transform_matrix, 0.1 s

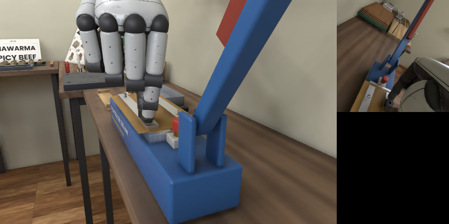R 518 -167 101, 1 0 -100, -18 -98 0, 6, tips 22 47 176, 23 84 178, 10 64 89, -14 61 80, -31 59 72. Base. Camera 411 -507 205, 37 88 -31, 92 -39 0
matrix: 0.984 -0.178 0.011 0.518 -0.178 -0.984 -0.005 -0.167 0.012 0.003 -1.000 0.101; gripper: 0.006; thumb: 0.022 0.047 0.176; index: 0.023 0.084 0.178; middle: 0.010 0.064 0.089; ring: -0.014 0.061 0.080; little: -0.031 0.059 0.072
base: 0.000 0.000 0.000

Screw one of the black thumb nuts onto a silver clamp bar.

matrix: 0.983 -0.185 -0.003 0.518 -0.185 -0.983 -0.002 -0.166 -0.002 0.002 -1.000 0.101; gripper: 0.000; thumb: 0.023 0.055 0.174; index: 0.024 0.074 0.175; ring: -0.014 0.061 0.079; little: -0.030 0.059 0.072
